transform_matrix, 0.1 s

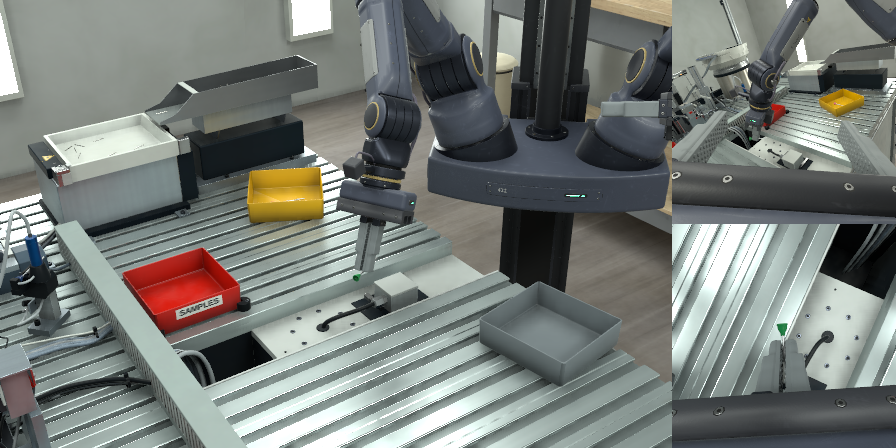R 585 -268 108, 42 -12 -90, -28 -96 0, 3. L 449 76 327, -4 -100 -7, -94 6 -34, 110. Camera 1655 -39 775, -85 -22 -48, -23 97 -4
right matrix: 0.864 -0.277 0.421 0.585 -0.247 -0.961 -0.124 -0.268 0.439 0.003 -0.898 0.108; gripper: 0.003
left matrix: -0.343 -0.938 -0.042 0.449 -0.051 0.064 -0.997 0.076 0.938 -0.340 -0.070 0.327; gripper: 0.110

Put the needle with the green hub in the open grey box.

right matrix: 0.887 -0.166 0.432 0.588 -0.148 -0.986 -0.076 -0.209 0.438 0.003 -0.899 0.108; gripper: 0.000
left matrix: -0.344 -0.938 -0.042 0.449 -0.051 0.064 -0.997 0.075 0.937 -0.341 -0.070 0.327
